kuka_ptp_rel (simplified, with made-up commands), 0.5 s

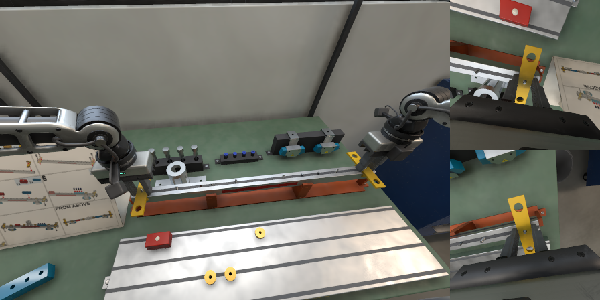R joints 106 81 -121 97 -90 74 15, 388 -461 105, 1 0 -100, 0 -100 0, 27. L joints 97 47 -113 116 -94 72 69, 387 179 105, 1 0 -100, -1 100 0, 27. Torso joints 450. Base. Head -7 46. Camera 120 -10 505, 69 -8 -72, -12 -99 0

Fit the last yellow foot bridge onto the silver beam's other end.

R: PTP_REL {A1 0.06, A2 0.01, A3 0.05, A4 0.03, A5 0.01, A6 0.10, A7 0.01}
R: GRIP(41.9)
L: PTP_REL {A1 -0.15, A2 0.01, A3 -0.04, A4 -0.06, A5 -0.12, A6 -0.14, A7 -0.02}
L: GRIP(41.9)
